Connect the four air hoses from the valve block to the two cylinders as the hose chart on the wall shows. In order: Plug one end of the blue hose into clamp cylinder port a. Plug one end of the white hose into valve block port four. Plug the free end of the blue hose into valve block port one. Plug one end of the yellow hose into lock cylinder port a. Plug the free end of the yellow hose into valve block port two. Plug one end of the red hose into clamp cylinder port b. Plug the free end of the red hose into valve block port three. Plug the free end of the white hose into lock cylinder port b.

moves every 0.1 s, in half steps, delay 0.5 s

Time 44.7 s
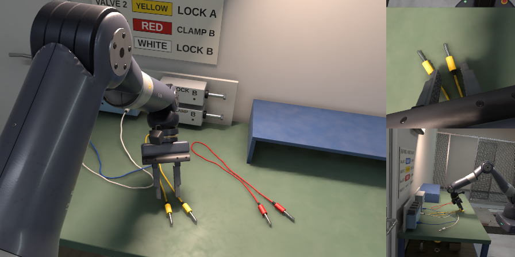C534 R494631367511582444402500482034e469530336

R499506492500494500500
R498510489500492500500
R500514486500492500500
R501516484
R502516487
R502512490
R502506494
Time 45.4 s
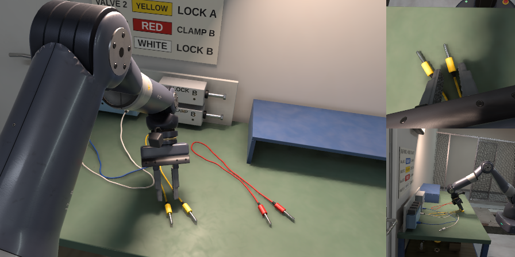C534 R494632366512582444402500480027e469530336

R501502496
hold
R500498497502500501473
hold
R501498498500500500500
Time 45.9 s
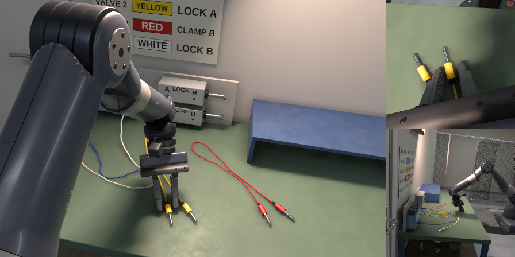C534 R494636363514582444403500476027e469530337

hold
hold
hold
R500494497
R500484500
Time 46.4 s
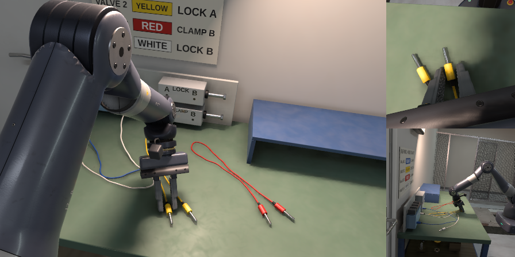C534 R494636363514582445403500476018e469530336

R499468504
R496452512
R496450517
R496460517
R496474512
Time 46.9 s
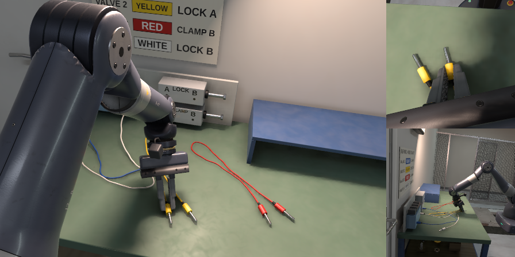C534 R494635363514582444403500476012e469530336

R499486509
R500492503
hold
hold
hold
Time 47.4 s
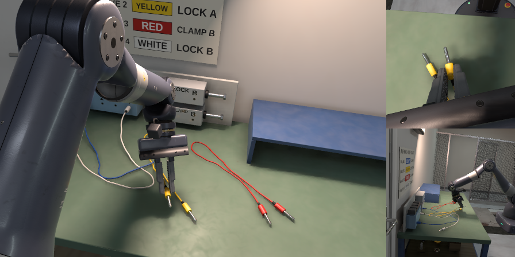C534 R493625367514582445403500476012e467526334

R499498502500494500500
R500496507500488500500
R497494515500480500500
R496492524500470500500
R495492528500464500500
R495490528503464500500
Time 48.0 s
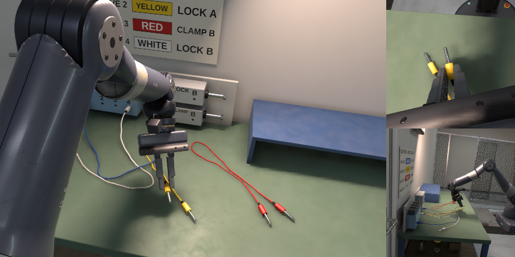C534 R493624368514582445403500476012e467526334

R495490528503462500500
R495490528500462500500
R495490528500462500500
R495488528501462498500
R495488528503462500500
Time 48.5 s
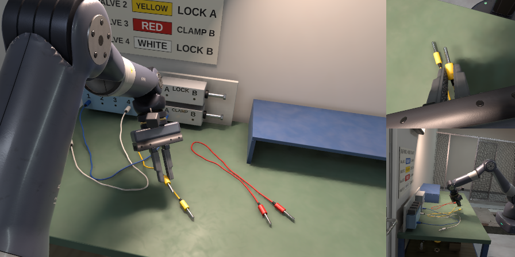C534 R492622374527582449412500452012e463527335

R495490528502464501500
R494490530500464500500
R494490530500462500500
R495490528500462500500
R497488529500462500500
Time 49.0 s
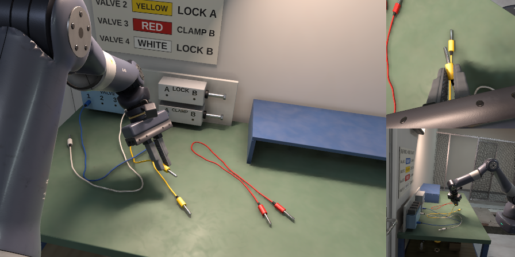C534 R491620382543582463434500425012e458525334

R497490529502462501500
R495490528502462501500
R495488528501464498500
R495490528501464498500
R497490529502462501500
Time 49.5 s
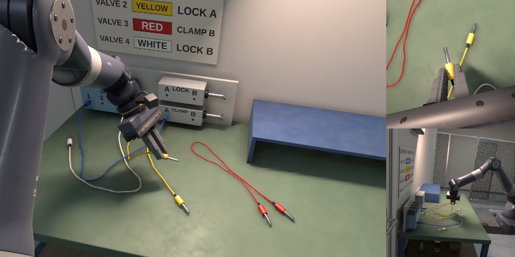C534 R489617391553582480465500406012e454522333

R497488529502462501500
R496488527500462500500
R495490528500462500500
R497490529502464501500
R497490529502462501500
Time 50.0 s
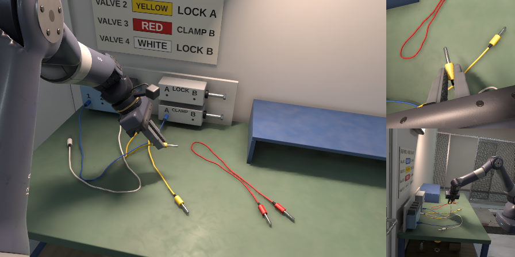C534 R488615399557582500499500400012e452520330

R495488528500462500500
R495488528500462500500
R497488529500462500500
R497490529501462498500
R497490529503464500500
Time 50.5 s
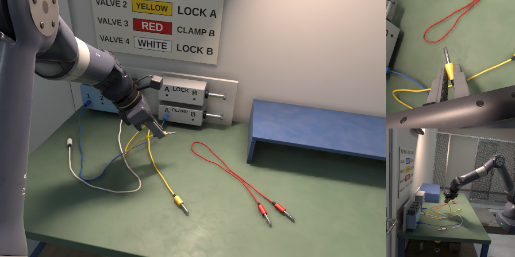C534 R487613408552583519534500406012e452517327

R495490528502462501500
R495488528500462500500
R497488529500462500500
R497490529500462500500
R497490529500462500500
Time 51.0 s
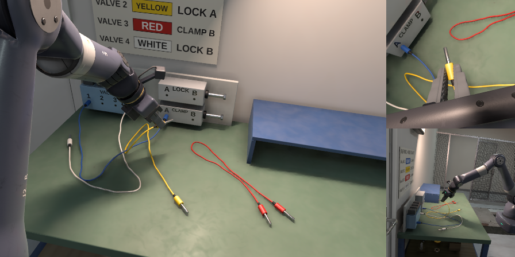C534 R485610416543583536565500424012e454515325

R497492532500464500500
R498492538500464500500
R500496542500468500500
R502502543501474498500
R504504539501484498500
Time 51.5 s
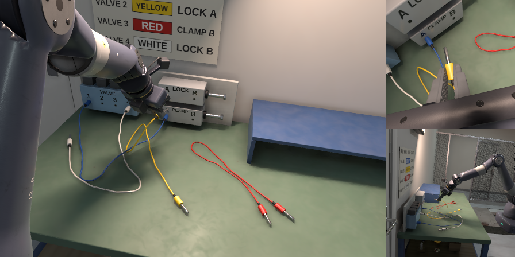C534 R484608425527583549587500451012e457515324

R504506532500492500500
R505504521500496500500
R504502512
hold
hold
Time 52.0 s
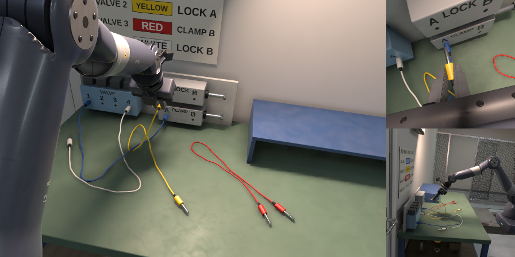C534 R484608436512583554598500478012e461520329

hold
R501498506
R500498514499498502500
R501500516
R502498514
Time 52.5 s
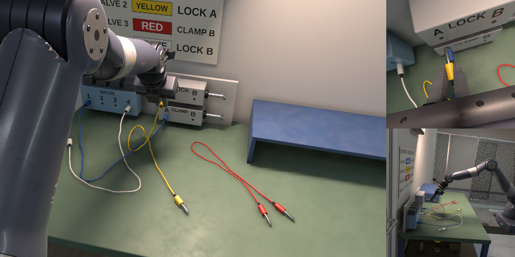C534 R484609440511583554598500480012e463525333

R504498512
R502498514
R505498518
R506498523
R505500528
R505498528
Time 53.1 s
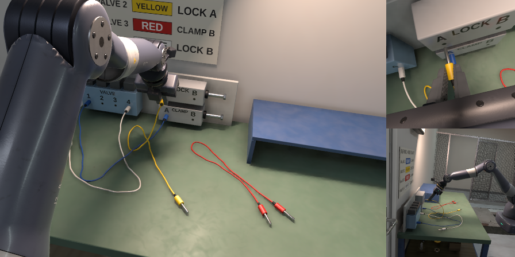C534 R485609444510584554598500481012e463527336

R504498525
R503498527
R502498518
hold
hold
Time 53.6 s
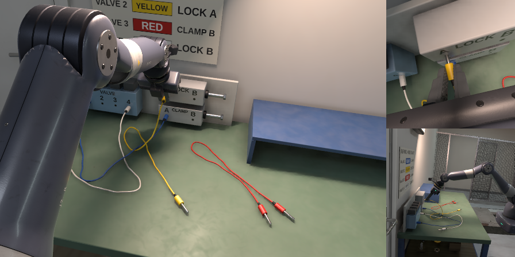C534 R486609449510584553598500481012e464533340

R501500506
R500500500
R500500497
R498498496
R498498496
hold
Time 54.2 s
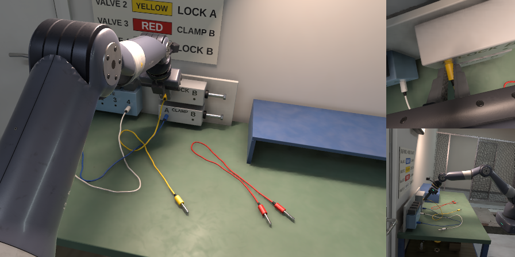C534 R487609452510585552598500481012e464537342

hold
R498498496500500500522
hold
hold
hold
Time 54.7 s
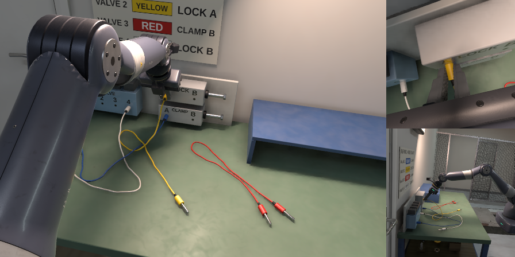C534 R487609452510584554598500481012e464535341

hold
hold
hold
hold
R500492493
R499482484
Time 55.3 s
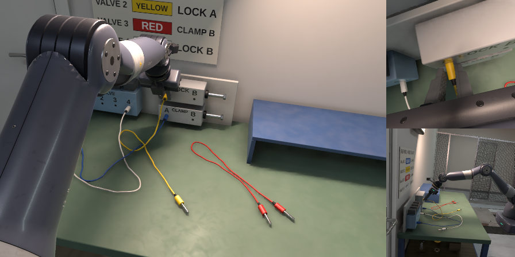C534 R486609452511584553598500481022e464535341

R499470470501506498500
R499462456500516500500
R500466448502526501500
R502482448502534501500
R503496451500536500500
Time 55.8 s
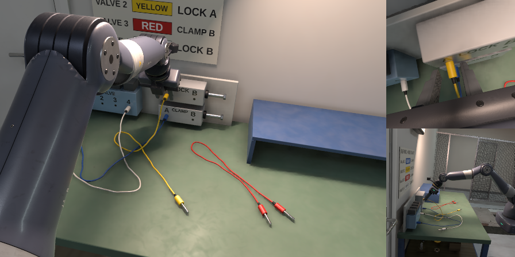C534 R486608451510584554598500481034e464534341

R504506459500538500500
R506510460500538500500
R506512460500538500500
R508512461500540500500
R508512461500540500500
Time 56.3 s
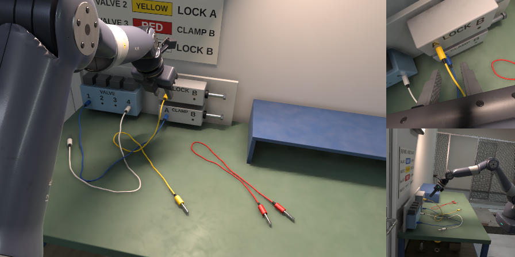C534 R486601439522583551592501460034e461523332

R505512462500538500500
R506512460500538500500
R508512461500538500500
R508512461500540500500
R506512460500540500500
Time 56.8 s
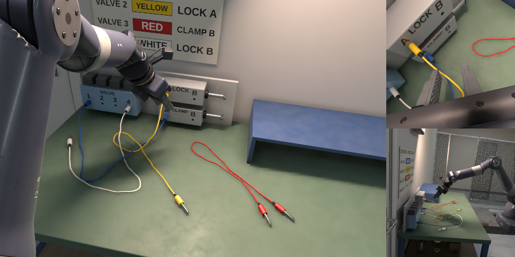C534 R488604429539583540572500430034e457520330

R506514460500538500500
R508514461500538500500
R508514461500538500500
R506512460500538500500
R506512460500538500500
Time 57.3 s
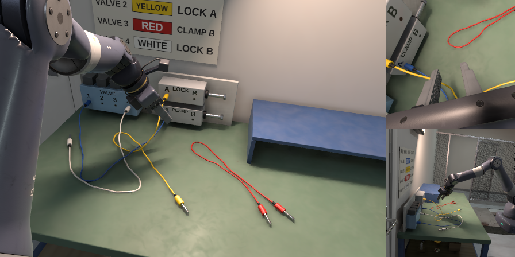C534 R489608419551583524542500409034e454520330

R508512461500540500500
R508512461500540500500
R508512461500538500500
R508512461498538499500
R508512461498538499500
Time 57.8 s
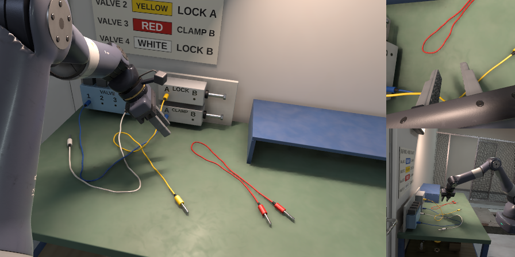C534 R491612409557582504507501400034e453522332

R508514461500538500500
R506512460500540500500
R506512460500538500500
R506512460500538500500
R509512460499540502500
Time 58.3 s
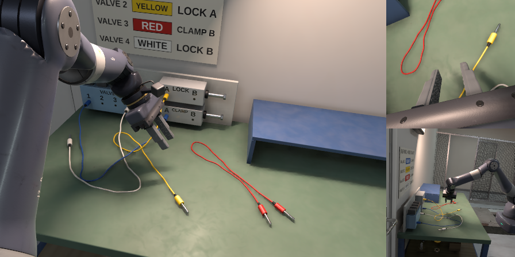C534 R492615399555582484471500404034e454525335

R509514460499538502500
R510520458500538500500
R509524455498536499500
R513530458498530499500
R515532462500522500500
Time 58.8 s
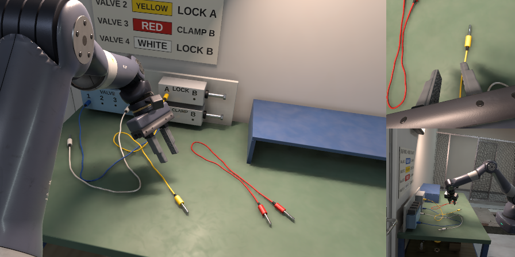C534 R494619389546582465439501421034e457528337

R513532468502514501500
R510524475500506500500
R506516485500502500500
R505508493
hold
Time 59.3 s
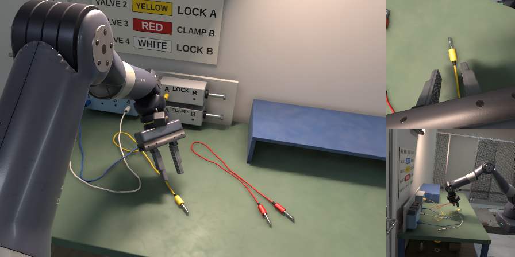C534 R497626378533581452417501444034e463530338

hold
hold
R501506491500500500493
R504514483499498502500
R508518481
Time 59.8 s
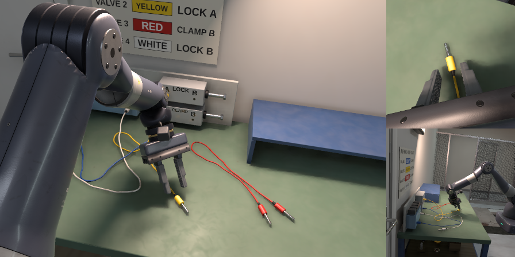C534 R499631374530581450414500448034e466531338

R509518484
R505516489
R503510492
hold
hold
R501498498500500500473
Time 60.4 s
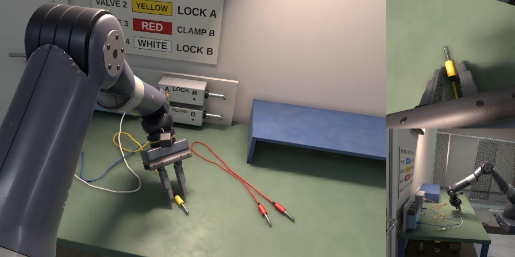C534 R500634371530581450415499448027e466531338

hold
hold
hold
hold
hold
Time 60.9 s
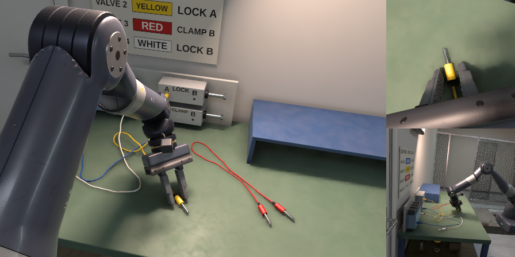C534 R500636370530581450415499448027e467532338

R500498497
R498488499
R497476500
R492460504
R488448511
R485454511
R487470508
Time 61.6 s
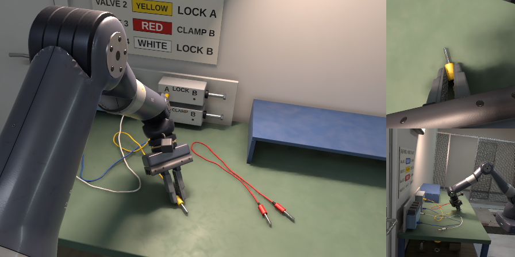C534 R500636370530581450415499448013e467532338

R491480506
R496488502
hold
hold
hold
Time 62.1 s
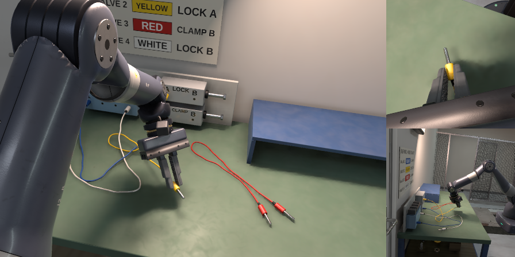C534 R497626372530581450415500447013e465528336

hold
R495498504501494498500
R488496511501488498500
R477494518501480498500
R470494525500472500500
R463492532500464500500
R462490537500462500500
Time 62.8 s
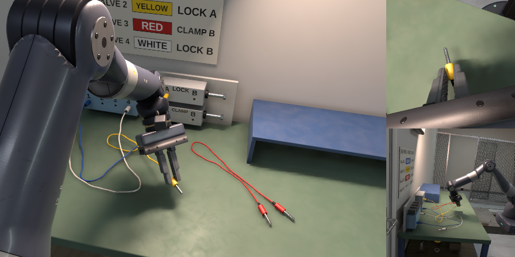C534 R497624373531581450415500447013e464527335

R459490537500462500500
R461492538502462501500
R460492536502462501500
R460492536501462498500
R459492537501460498500
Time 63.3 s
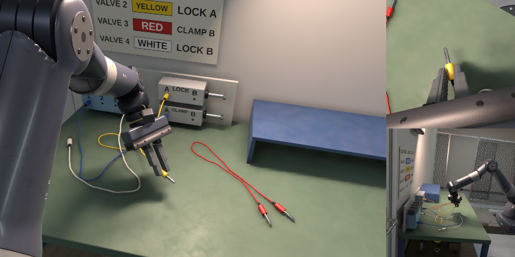C534 R489622381543581459431500428013e458526336

R461492538502460501500
R462492537502462501500
R460494536500462500500
R460494536500462500500
R462494537500462500500
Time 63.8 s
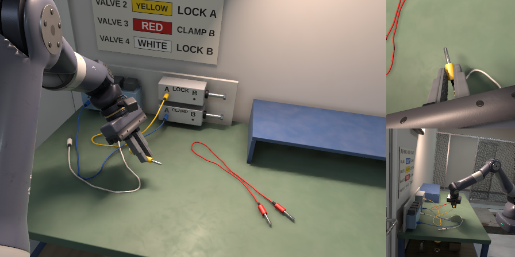C534 R478621391554581477461500408013e449525335

R462492537500462500500
R462494537502462501500
R460494536502462501500
R463494535500462500500
R462494537500460500500
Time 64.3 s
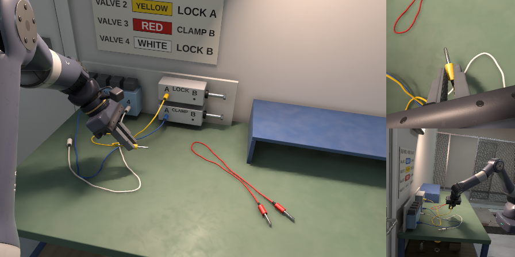C534 R467619402558581498496500400013e442524334

R462496537502462501500
R462496537502462501500
R462496537500462500500
R460496536500462500500
R460498536502460501500
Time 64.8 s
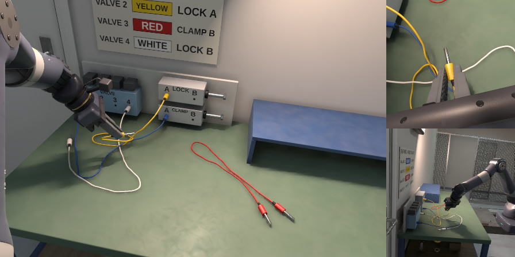C534 R457618413555581518532499405013e437524333

R462500537502460501500
R462500537500462500500
R462498537500462500500
R462498537500462500500
R462500537502460501500
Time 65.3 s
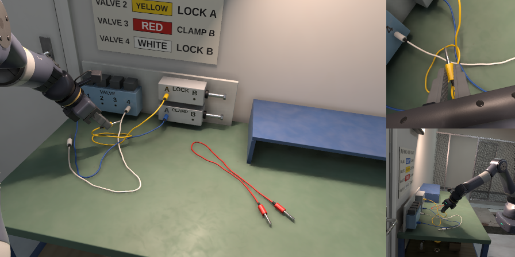C534 R446618423545581536563499422013e435524332

R462502540502462501500
R468508541500466500500
R475512543500470500500
R482516543502476501500
R489518536502482501500
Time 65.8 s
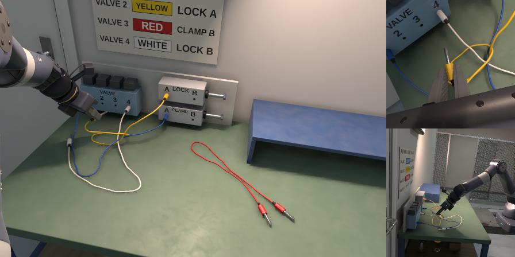C534 R435618434529582550587499450013e434526334

R495520531500488500500
R499518529500494500500
R502514518
R503508510
hold
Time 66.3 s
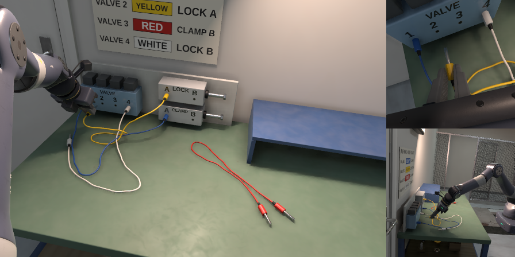C534 R428622446514582556597499476013e434533339

hold
hold
hold
R504496505500498500500
R506494512
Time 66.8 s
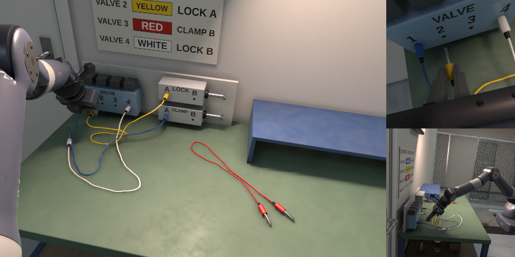C534 R428626452512582556598499480013e434540344

R510496514500498503500
R508498513
R506496512
R504496512
R504498512
R504498515
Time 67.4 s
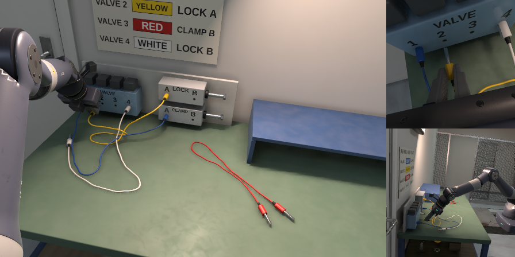C534 R428626454511582556598499481013e435541345

R506498519
R506498523
R507498525
R507498525
R506498526
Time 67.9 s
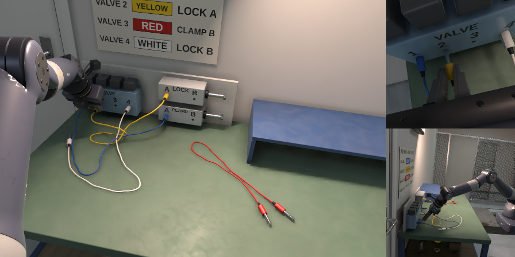C534 R429626458510582556598500481013e436545347

R506498523
R504498515503500500500
hold
hold
R503498507
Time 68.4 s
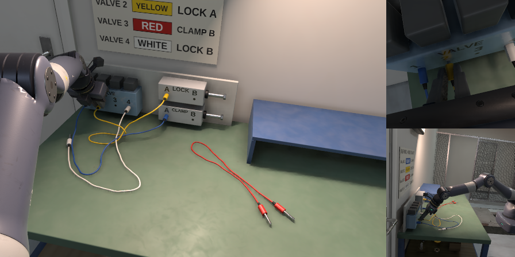C534 R431626463510583555598500481013e436552350

R502498501
R501498498
R502498497
hold
hold
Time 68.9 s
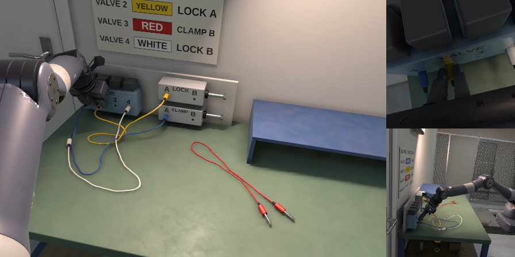C534 R431626464511583555598500481013e436555351

hold
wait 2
R503498495
hold
hold
R502496494500500500521
